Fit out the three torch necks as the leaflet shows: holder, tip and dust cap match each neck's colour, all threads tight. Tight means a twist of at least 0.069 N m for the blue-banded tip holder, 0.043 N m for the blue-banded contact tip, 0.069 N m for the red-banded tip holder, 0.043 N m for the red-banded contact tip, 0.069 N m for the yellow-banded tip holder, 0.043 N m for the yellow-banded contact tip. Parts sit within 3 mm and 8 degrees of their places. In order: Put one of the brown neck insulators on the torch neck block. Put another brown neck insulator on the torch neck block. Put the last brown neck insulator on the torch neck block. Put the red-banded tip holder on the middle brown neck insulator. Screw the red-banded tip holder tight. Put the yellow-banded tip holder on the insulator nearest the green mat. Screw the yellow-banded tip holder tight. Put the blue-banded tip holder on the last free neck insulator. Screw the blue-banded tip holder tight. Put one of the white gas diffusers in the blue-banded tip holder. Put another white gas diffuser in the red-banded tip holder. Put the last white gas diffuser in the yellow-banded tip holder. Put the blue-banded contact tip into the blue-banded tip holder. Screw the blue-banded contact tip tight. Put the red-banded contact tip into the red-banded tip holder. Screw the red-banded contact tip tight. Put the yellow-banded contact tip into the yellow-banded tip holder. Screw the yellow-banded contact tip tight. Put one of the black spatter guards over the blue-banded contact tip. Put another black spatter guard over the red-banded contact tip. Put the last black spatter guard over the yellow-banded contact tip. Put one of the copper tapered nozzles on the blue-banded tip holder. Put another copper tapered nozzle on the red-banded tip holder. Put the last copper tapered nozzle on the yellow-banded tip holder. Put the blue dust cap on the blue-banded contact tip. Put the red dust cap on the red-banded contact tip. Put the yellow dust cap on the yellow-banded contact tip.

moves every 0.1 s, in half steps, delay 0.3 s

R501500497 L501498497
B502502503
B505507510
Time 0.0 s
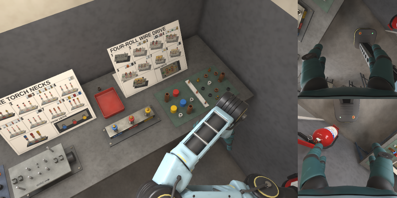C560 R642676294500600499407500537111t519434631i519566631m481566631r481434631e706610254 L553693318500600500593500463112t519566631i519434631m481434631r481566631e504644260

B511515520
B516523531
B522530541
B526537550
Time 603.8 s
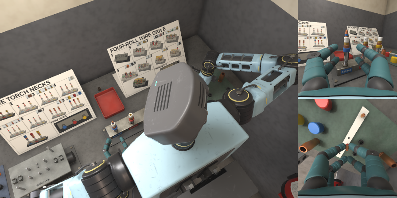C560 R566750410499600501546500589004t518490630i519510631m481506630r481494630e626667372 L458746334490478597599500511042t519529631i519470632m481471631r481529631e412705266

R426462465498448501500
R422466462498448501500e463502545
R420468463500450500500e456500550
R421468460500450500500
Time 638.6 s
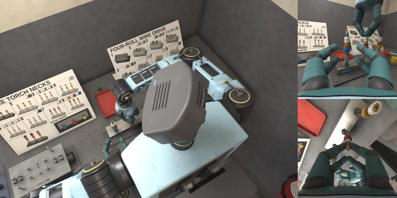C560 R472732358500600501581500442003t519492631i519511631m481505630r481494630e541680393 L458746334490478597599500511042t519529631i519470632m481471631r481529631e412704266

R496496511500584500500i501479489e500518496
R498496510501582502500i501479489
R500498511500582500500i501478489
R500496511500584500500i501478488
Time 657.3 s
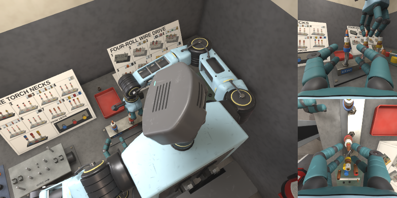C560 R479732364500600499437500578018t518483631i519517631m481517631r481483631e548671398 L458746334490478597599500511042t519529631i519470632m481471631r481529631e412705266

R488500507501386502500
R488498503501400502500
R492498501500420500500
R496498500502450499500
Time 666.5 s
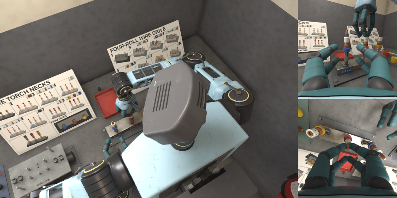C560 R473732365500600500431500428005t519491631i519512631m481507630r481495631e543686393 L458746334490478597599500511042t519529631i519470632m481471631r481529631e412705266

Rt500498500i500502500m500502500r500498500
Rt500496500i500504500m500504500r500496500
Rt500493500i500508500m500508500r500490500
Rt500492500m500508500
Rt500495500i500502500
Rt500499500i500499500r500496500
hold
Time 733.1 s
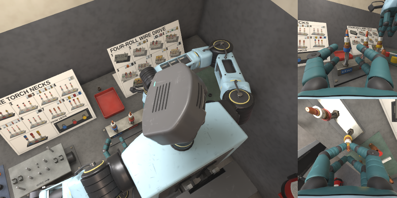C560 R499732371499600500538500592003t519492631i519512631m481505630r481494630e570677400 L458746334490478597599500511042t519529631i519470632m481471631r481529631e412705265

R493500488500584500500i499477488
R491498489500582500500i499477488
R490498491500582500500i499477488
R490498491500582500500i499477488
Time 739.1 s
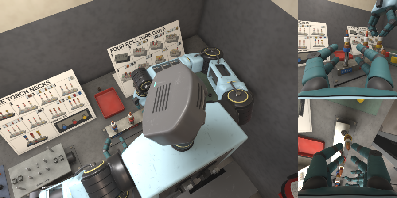C560 R492732370500600500580500440018t519483631i519517631m481517631r481483631e562685398 L458746334490478597599500511042t519529631i519470632m481471631r481529631e412705265

R519500494500382500500
R521500497500382500500
R521500502500384500500
R519498505500382500500
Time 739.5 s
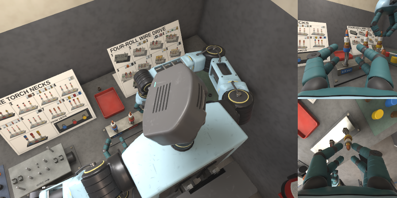C560 R495732368499600500600501509018t519483631i519517631m481517631r481483631e564682399 L458746334490478597599500511042t519529631i519470632m481471631r481529631e412705265

R518498507500382500500
R517498510500382500500
R516500512500382500500e519478505
R514500516500382500500
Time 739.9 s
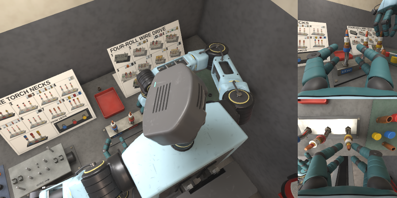C560 R497732369499600500579501562018t519483631i519517631m481517631r481483631e567680400 L458746334490478597599500511042t519529631i519470632m481471631r481529631e412705265

R510500517501382502500
R506500519501382502500
R504500518500382500500
R502498519500382500500
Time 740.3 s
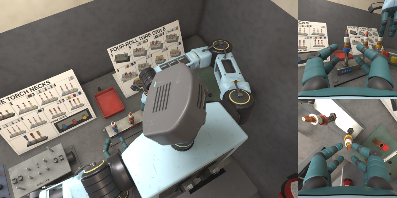C560 R499732371499600500516500599018t519483631i519517631m481517631r481483631e570677400 L458746334490478597599500511042t519529631i519470632m481471631r481529631e412705265

R498498516500382500500
R494500516500382500500
R491500515501382502500
R490500511503382501500
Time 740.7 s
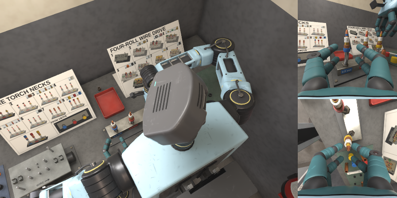C560 R499732374500600499453501588018t519483631i519517631m481517631r481483631e571675401 L458746334490478597599500511042t519529631i519470632m481471631r481529631e412705265

R487498510503382501500
R485498506502384499500
R487498506500400500500
R491498504500422500500
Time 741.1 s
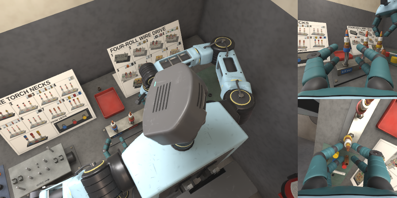C560 R498732376500600500412500548018t519483631i519517631m481517631r481483631e570673401 L458746334490478597599500511042t519529631i519470632m481471631r481529631e412705265

R494498501500450500500
hold
hold
R502500499
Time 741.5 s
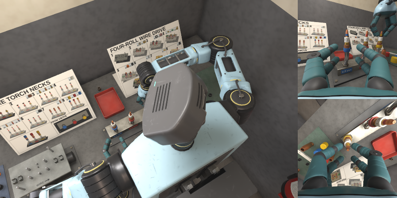C560 R496732377500600499400500501018t519483631i519517631m481517631r481483631e568673401 L458746334490478597599500511042t519529631i519470632m481471631r481529631e412705265

hold
hold
R504500500
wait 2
R504500498
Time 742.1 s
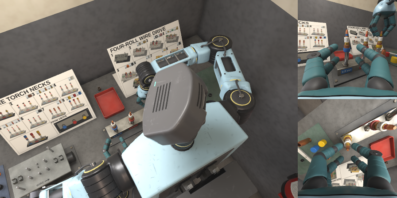C560 R495732377500600500400500497018t519483631i519517631m481517631r481483631e568672401 L458746334490478597599500511042t519529631i519470632m481471631r481529631e412705265

Rt500504501i500495500m500496501r500504501
hold
Rt500505500i500495500m500496500
Rt500506500i500499500m500494500r500505500
Rt500506500m500494500r500506500
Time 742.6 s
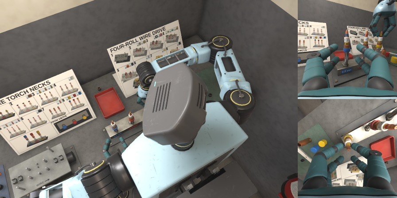C560 R496732377500600500400500497013t519485632i519515631m481514631r481485631e568673401 L458746334490478597599500511042t519529631i519470632m481471631r481529631e412705265

Rt500506500r500506500
Rt500506500m500494500r500506500
Rt500502499i500497499m500498499r500502499
Rt500506497i500488496m500491496r500508496
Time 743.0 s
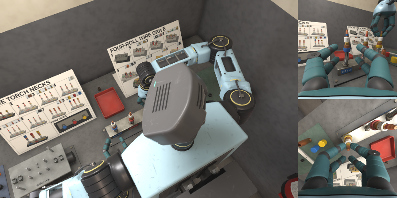C560 R496732377500600500400500497007t519491632i519514632m481508631r481492631e568673401 L458746334490478597599500511042t519529631i519470632m481471631r481529631e412705265

Rt500511493i500481491m500484491r500515491
Rt500514493i500477489m500481489r500519489
Rt500514493
Rr500518490
Rm500482490
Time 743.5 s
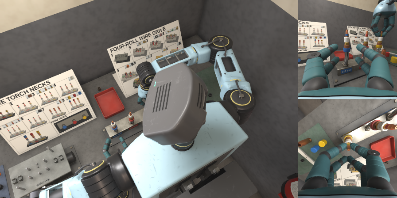C560 R496732377500600500400500497003t519493631i519513631m481505630r481494630e568673401 L458746334490478597599500511042t519529631i519470632m481471631r481529631e412705265

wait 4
R504498498500514500500
R507496497500540500500
R511496495500562500500
R513498494500576500500
R515498494500582500500
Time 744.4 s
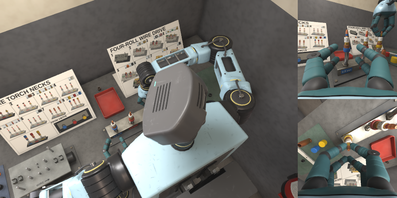C560 R496732377500600500400500504003t519493631i519512631m481505630r481494630e569673401 L458746334490478597599500511042t519529631i519470632m481471631r481529631e412705265

R514498492500584500500
R513498490498584501500
R510498489498584501500e509500500
R510498489498584501500
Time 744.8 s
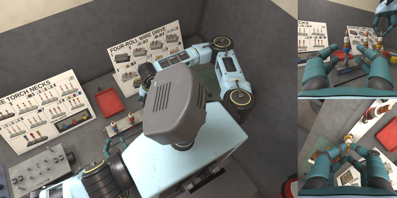C560 R498732376500600500414500551003t519493631i519512631m481505630r481494630e570674401 L458746334490478597599500511042t519529631i519470632m481471631r481529631e412705265

R508498488500584500500
R508498488500584500500
R505498487500582500500
R505498487500582500500
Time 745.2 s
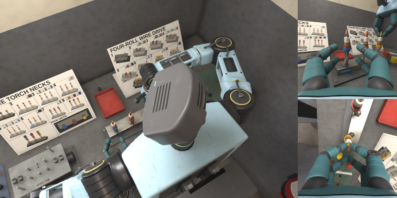C560 R499732375500600499442501581003t519493631i519512631m481505630r481494630e571674401 L458746334490478597599500511042t519529631i519470632m481471631r481529631e412705265

R502500486500584500500
R502500486500584500500
R501500487500584500500
R501498487500584500500
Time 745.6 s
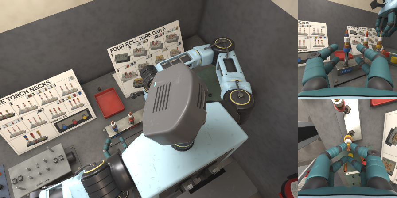C560 R500732373500600499484500599003t519493631i519512631m481505630r481494630e571675401 L458746334490478597599500511042t519529631i519470632m481471631r481529631e412705265

R499498487500584500500
R499500487500584500500
R497500488501584502500
R495498489501584502500
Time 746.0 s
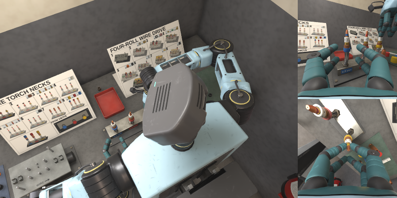C560 R499732371500600500530500595003t519493631i519512631m481505630r481494630e570677400 L458746334490478597599500511042t519529631i519470632m481471631r481529631e412705265

R493498490500584500500
R494498492500582500500
R492498492500582500500
R491498495500584500500
